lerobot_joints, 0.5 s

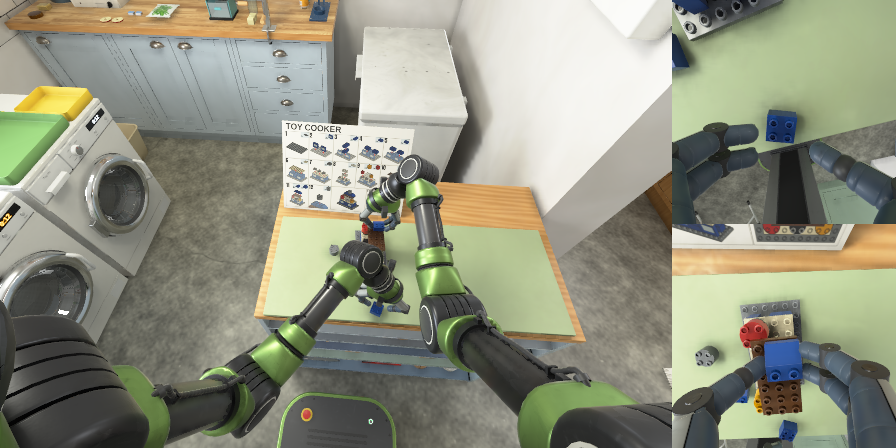R joints -8 28 75 39 -96 100, 626 -75 129, 2 -2 -100, 8 -100 2, 27, tips 0 -23 145, 12 22 147, -12 22 147. L joints -35 6 93 38 -87 107, 404 -87 58, 1 0 -100, -34 -94 0, 42, tips 0 30 129, 12 -29 130, -12 -29 131. Torso joints 770. Base. Camera 105 6 885, 56 5 -83, 9 -100 0
{"right_j1.pos": -8.3, "right_j2.pos": 27.7, "right_j3.pos": 74.7, "right_j4.pos": 39.1, "right_j5.pos": -96.5, "right_j6.pos": 99.6, "right_grip.pos": 22, "right_thumb_x.pos": 0.0, "right_thumb_y.pos": -22.6, "right_thumb_z.pos": 144.7, "right_index_x.pos": 11.5, "right_index_y.pos": 21.6, "right_index_z.pos": 146.9, "right_middle_x.pos": -11.5, "right_middle_y.pos": 21.7, "right_middle_z.pos": 146.8, "left_j1.pos": -35.1, "left_j2.pos": 5.9, "left_j3.pos": 93.5, "left_j4.pos": 38.0, "left_j5.pos": -87.2, "left_j6.pos": 107.4, "left_grip.pos": 33, "left_thumb_x.pos": 0.0, "left_thumb_y.pos": 29.9, "left_thumb_z.pos": 129.4, "left_index_x.pos": 11.5, "left_index_y.pos": -29.0, "left_index_z.pos": 130.3, "left_middle_x.pos": -11.5, "left_middle_y.pos": -28.6, "left_middle_z.pos": 131.0, "t1.pos": 770.4, "forward.pos": 0.0, "left.pos": 0.0, "turn_left.pos": 0.0}

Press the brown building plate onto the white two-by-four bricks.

{"right_j1.pos": -7.9, "right_j2.pos": 27.7, "right_j3.pos": 73.8, "right_j4.pos": 40.0, "right_j5.pos": -95.9, "right_j6.pos": 98.8, "right_grip.pos": 10, "right_thumb_x.pos": 0.0, "right_thumb_y.pos": -17.3, "right_thumb_z.pos": 143.6, "right_index_x.pos": 11.5, "right_index_y.pos": 16.1, "right_index_z.pos": 145.0, "right_middle_x.pos": -11.5, "right_middle_y.pos": 16.2, "right_middle_z.pos": 145.0, "left_j1.pos": -35.0, "left_j2.pos": 6.1, "left_j3.pos": 93.3, "left_j4.pos": 38.1, "left_j5.pos": -87.3, "left_j6.pos": 107.3, "left_grip.pos": 33, "left_thumb_x.pos": 0.0, "left_thumb_y.pos": 29.4, "left_thumb_z.pos": 128.7, "left_index_x.pos": 11.5, "left_index_y.pos": -29.2, "left_index_z.pos": 130.2, "left_middle_x.pos": -11.5, "left_middle_y.pos": -28.5, "left_middle_z.pos": 131.1, "t1.pos": 770.1, "forward.pos": 0.0, "left.pos": 0.0, "turn_left.pos": 0.0}
